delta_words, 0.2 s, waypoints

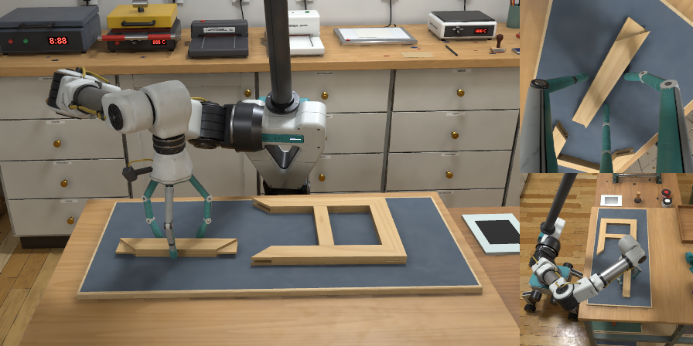R -174 659 1041, 0 100 1, 3 -1 100, 80, tips 0 -46 199, 40 23 199, -40 24 199. Camera 692, -1 44 90, 100 1 0

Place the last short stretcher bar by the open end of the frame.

R down 4 tipaway 0 open 1t500500500i500500500m499500500
